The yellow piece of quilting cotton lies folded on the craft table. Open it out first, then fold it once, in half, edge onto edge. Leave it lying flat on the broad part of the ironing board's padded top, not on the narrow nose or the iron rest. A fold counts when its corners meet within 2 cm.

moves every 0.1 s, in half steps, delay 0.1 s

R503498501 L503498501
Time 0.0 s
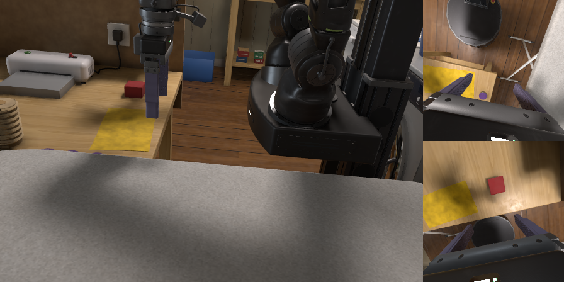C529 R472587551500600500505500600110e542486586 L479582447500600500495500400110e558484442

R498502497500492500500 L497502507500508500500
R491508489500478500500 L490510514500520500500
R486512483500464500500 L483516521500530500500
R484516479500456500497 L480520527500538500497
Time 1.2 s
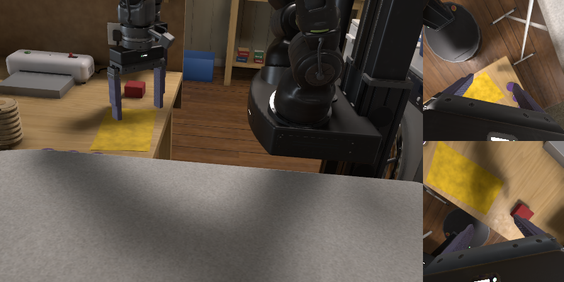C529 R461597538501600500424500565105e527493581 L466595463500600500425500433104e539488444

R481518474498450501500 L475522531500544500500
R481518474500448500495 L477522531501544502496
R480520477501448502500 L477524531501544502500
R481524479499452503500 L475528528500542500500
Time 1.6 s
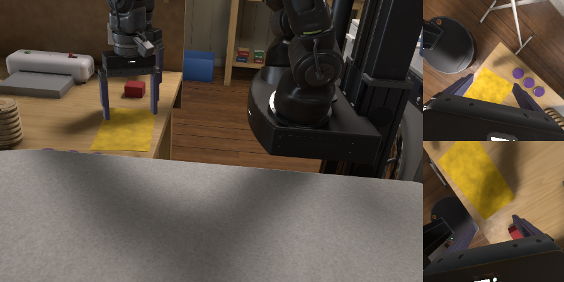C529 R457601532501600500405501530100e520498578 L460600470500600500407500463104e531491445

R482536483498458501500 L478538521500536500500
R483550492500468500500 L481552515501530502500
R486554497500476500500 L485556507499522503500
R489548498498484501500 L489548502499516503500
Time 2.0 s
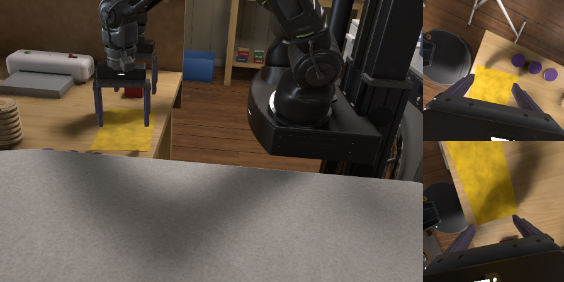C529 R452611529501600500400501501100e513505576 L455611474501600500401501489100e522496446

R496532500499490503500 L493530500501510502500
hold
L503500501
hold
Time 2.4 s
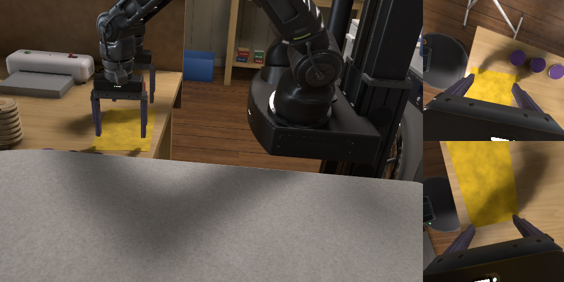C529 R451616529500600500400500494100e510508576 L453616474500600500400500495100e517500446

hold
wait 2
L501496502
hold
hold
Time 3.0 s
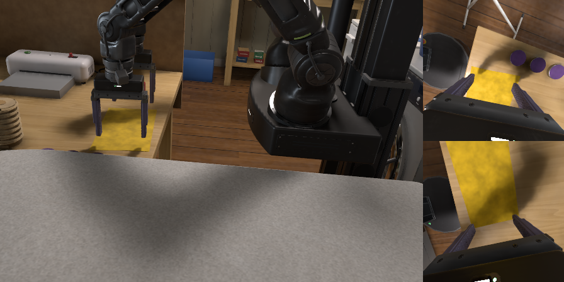C529 R451616529500600500400500494100e510508576 L453616474500600500400500495100e517499446

R501500502 L503500501
R500516496 L504516495
R497532492 L503534491497500499500
R498532494 L500532493
R500522500 L500520500
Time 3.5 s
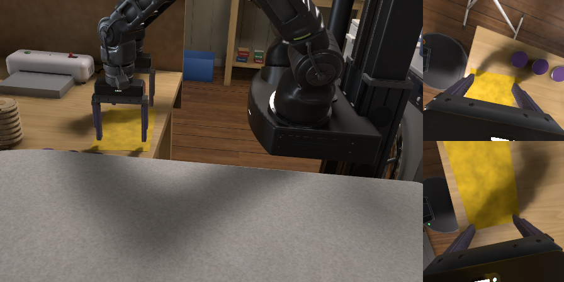C529 R451620528500600500400500494100e508510575 L454620473500600500400500494100e516501447

R501508502500500500500 L503510501
hold
hold
hold
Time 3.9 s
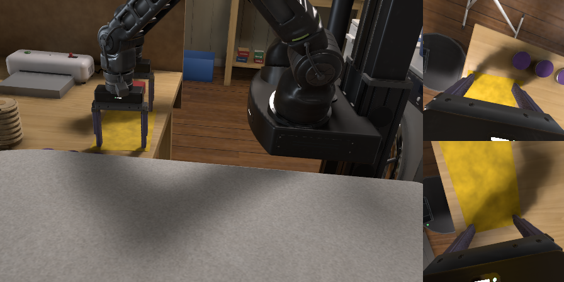C529 R450623528500600500400500494100e507512574 L453623473500600499400500494100e514502447

R503504501 L500502500
R503506501 L500506500
hold
R501500502 L503500501
hold
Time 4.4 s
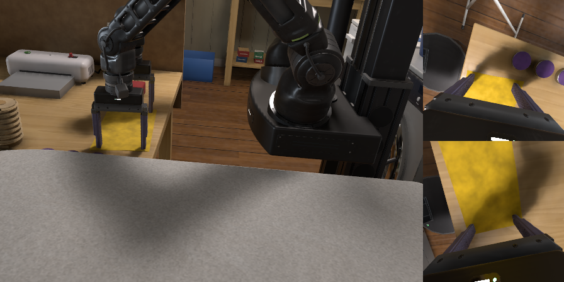C529 R451624528500600500400500494100e507512574 L453624473500600499400500495100e514503447

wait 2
R503502501 L503502501
R502504499 L503504501
L503506501
hold
R501504502
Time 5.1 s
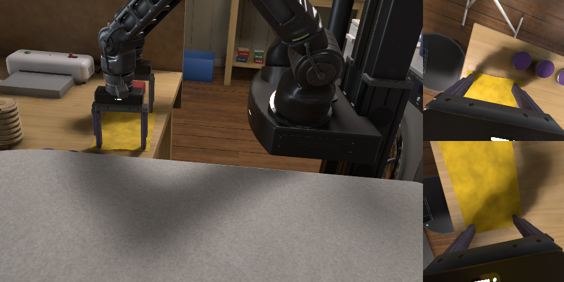C529 R451624528500600500400500494100e507512574 L453624473500600499400500495100e514503447

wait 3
R504504500500500500493 L506504501500500500493
R507504500500500500490 L509504499500500500490
R512506500499500498490 L512504500500500500490
R512504500499500498490 L512504500500500500490
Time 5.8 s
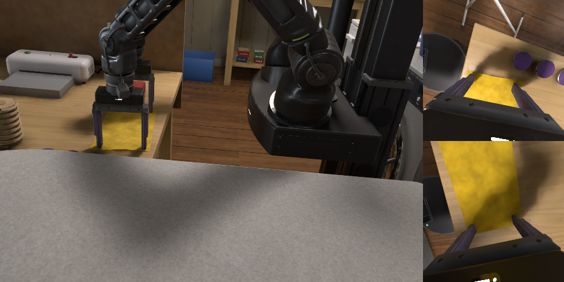C529 R451624528500600500400500494092e507512574 L454624473500600500400500495100e514502447

R513504501500500500490 L512504500
R513506501500500500490 L512504500500500500490
R512506500502500499490 L512504500499500498490
R510504501502500499490 L509504499500500500490
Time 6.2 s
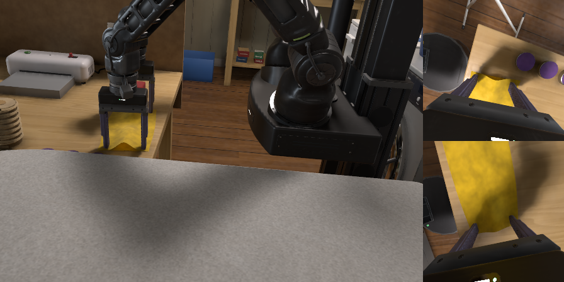C529 R453624528500600500400500494083e508511574 L456624473500600500400500495083e515502447

R512504500499500498490 L511504498500500500490
R512506500499500498490 L512504500499500498490
R512506500500500500490 L512504500499500498490
R510504501 L512504500
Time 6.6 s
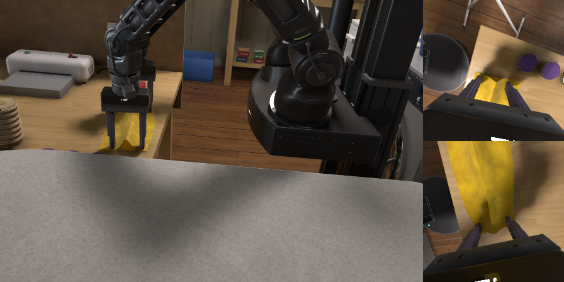C529 R454624528500600500400500495064e508510574 L457624472500600500400500495063e516501446

hold
R507504500501500497490 L506504498500500500490
R506502501501500497490 L504502500500500500490
R504500502500500500490 L503500501499500498490
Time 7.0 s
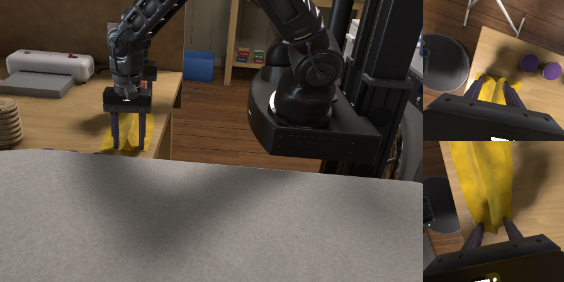C529 R455624528500600500400500494050e508510574 L458624472500600500400500495051e516500446

R504498502500500500490 L503498501499500498490
R503498501500500500490 L503498501500500500490
R503496501500500500490 L503496501500500500490
R503496501500500500490 L501496502500500500490
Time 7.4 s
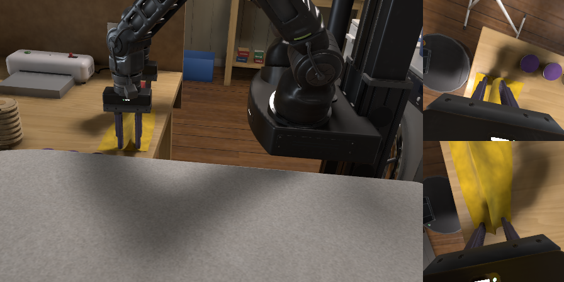C529 R455624528500600500400500494040e509509575 L458624472500600500400500495031e517500446

R502496499500500500490 L500496500500500500490
R500496500500500500490 L502496499500500500490
R501496502500500500490 L503496501500500500490
R503498501500500500490 L503498501500500500494
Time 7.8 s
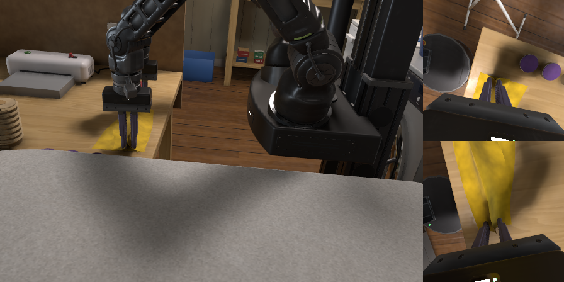C529 R455623528500600500400500494020e509509575 L458623472501600500400501495011e517500446

R503498501500500500490 L501498502498500501495
R501498502500500500494 L500496500
R501498502500500500495
L503498501
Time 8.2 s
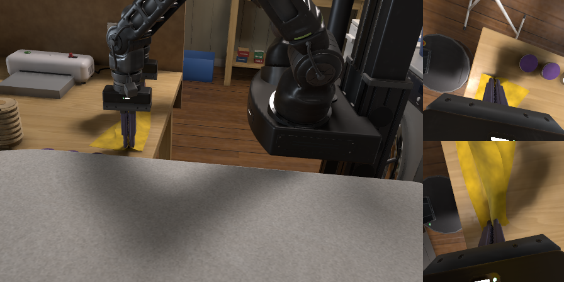C529 R455623528501600500400501494004e509509575 L458623472500600499400500495003e517500446

hold
hold
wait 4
R502506499500500500510
R500512500500500500524
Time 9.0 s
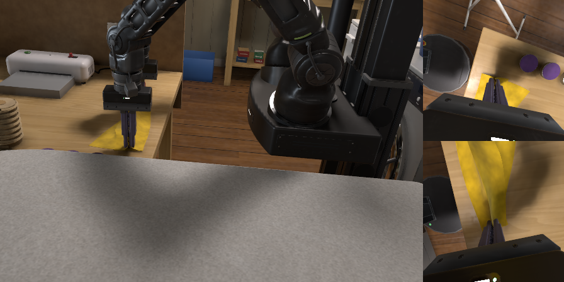C529 R455623528501600500400501494004e509509575 L458623472500600499400500495003e517500446

R498510501
R497508502500500500539
R497504502
R497504502500500500538
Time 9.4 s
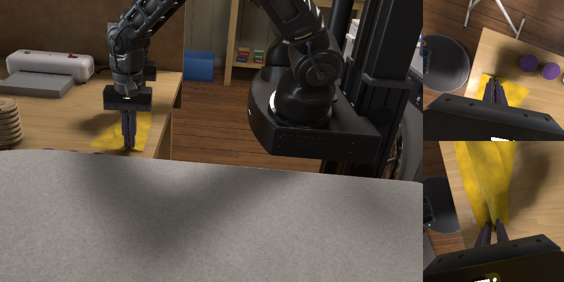C529 R455624528501600500400501494019e508510574 L458623472500600499400500495003e517500446

R495504503
R495504503500500500534
R497504502
R497504502500500500530
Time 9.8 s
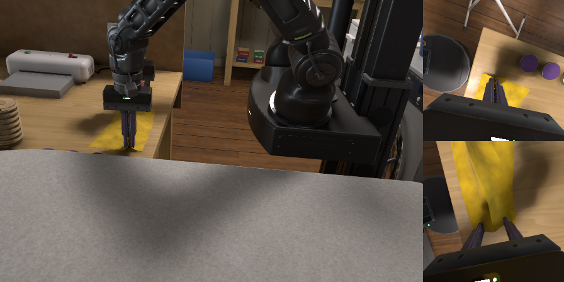C529 R453624528500600500400500494051e508511574 L458623472500600499400500495003e517500446

R497504502
R495504503502500499527
R495504503
R494504502
